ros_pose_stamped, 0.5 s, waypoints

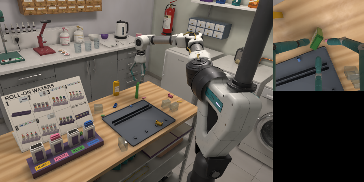R 187 -793 150, 0 0 -100, -95 31 0, 46, tips 0 -30 199, 25 15 199, -25 15 199. Base. Camera 395 517 811, -13 -86 -49, -99 11 6
pose: {position: {x: 0.1867, y: -0.7932, z: 0.1498}, orientation: {x: -0.588, y: 0.809, z: 0.002, w: 0.001}}
gripper: {position: 0.0459}
thumb: {thumb_x: 0.0000, thumb_y: -0.0296, thumb_z: 0.1990}
index: {index_x: 0.0252, index_y: 0.0147, index_z: 0.1989}
middle: {middle_x: -0.0254, middle_y: 0.0146, middle_z: 0.1990}
base: {forward: 0.0000, left: 0.0000, turn_left: 0.000}

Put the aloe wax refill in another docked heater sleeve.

pose: {position: {x: 0.1888, y: -0.7936, z: 0.1149}, orientation: {x: -0.589, y: 0.808, z: 0.001, w: 0.001}}
gripper: {position: 0.0496}
thumb: {thumb_x: 0.0000, thumb_y: -0.0309, thumb_z: 0.1993}
index: {index_x: 0.0269, index_y: 0.0159, index_z: 0.1993}
middle: {middle_x: -0.0272, middle_y: 0.0159, middle_z: 0.1993}
